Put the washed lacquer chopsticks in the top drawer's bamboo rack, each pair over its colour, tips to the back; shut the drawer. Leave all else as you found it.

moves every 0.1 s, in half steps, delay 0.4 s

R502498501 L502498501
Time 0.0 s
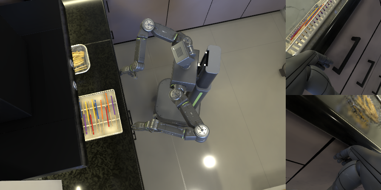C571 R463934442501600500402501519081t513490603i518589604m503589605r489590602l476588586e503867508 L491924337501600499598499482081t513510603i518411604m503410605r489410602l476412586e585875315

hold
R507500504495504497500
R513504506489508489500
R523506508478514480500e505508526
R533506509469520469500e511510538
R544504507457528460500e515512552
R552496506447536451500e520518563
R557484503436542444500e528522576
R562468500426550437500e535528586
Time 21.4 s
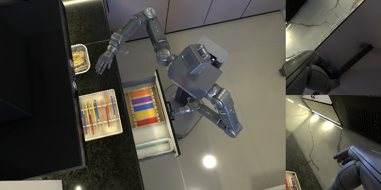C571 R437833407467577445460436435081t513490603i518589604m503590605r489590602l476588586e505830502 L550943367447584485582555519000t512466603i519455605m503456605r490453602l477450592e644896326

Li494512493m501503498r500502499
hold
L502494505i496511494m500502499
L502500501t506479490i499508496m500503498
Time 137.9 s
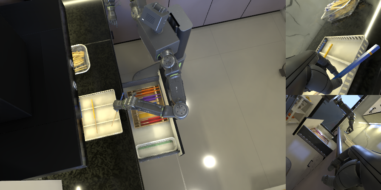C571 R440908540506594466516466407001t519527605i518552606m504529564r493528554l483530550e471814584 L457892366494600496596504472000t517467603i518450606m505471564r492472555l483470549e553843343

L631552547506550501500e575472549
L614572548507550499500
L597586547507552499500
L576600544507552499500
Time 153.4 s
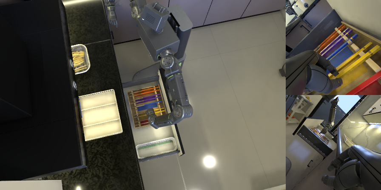C571 R440908540506594466516466407001t519527605i518552606m504529564r493528554l483530550e471814584 L511953367498600506527507404000t517467604i518451605m505471564r492472555l483470549e554850345

Lt508507500i500493500
Lt510508500i500493500
Lt503503500i500498500
Lt496500501i500502500
Lt494498501i500503500
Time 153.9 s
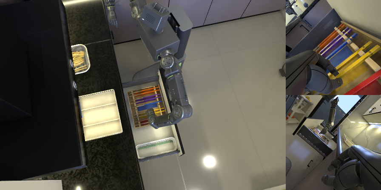C571 R440908540506594466516466407001t519527605i518552606m504529564r493528554l483530550e471814584 L511954367498600506527506404000t518468604i518450605m505471564r492472555l483470549e554851345

Lt495499501
hold
hold
hold
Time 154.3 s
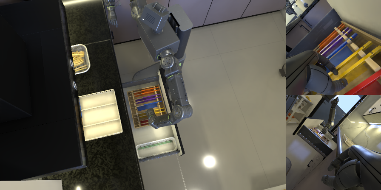C571 R440908540506594466516466407001t519527605i518552606m504529564r493528554l483530550e471814584 L511954367498600506527506404003t524474604i518445605m505471564r492472555l483470549e554850345

L500488500
L497472500500498500500
L488448502500494500500
L476428502503490500500
L453406500504480502500
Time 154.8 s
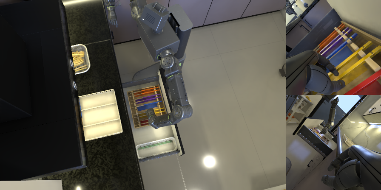C571 R440908540506594466516466407001t519527605i518552606m504529564r493528554l483530550e471814584 L511954367498600506527506404001t519473605i518448605m505471564r492472555l483470549e554850345

L432390497504472502500
L412382498505464503500
L401380500505460503500
L393384500505458503500
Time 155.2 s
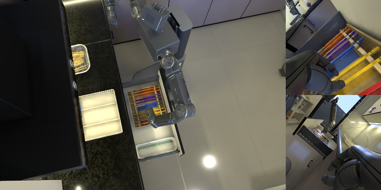C571 R440908540506594466516466407001t519527605i518552606m504529564r493528554l483530550e471814584 L509946367498600506530507405001t519473605i518448605m505471564r492472555l483470549e558847345

L389386499505456503500
L387390496505456503500
L386394494507454505500
L382402489505454506500
